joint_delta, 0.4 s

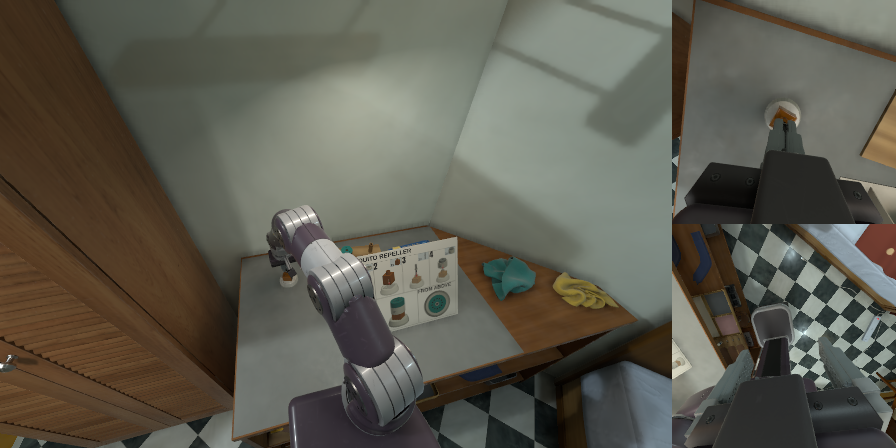R joints -7 -8 8 125 0 55 7, 311 -155 380, 0 0 -100, 0 -100 0, 94. L joints 109 56 22 66 8 24 -21, -104 702 93, -2 24 -97, 100 9 0, 6. Torso joints 791. Base. Head 77 43. Camera -43 84 873, 16 71 -68, 98 -22 0

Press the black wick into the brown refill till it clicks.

L500517500488502494498494 B500500500
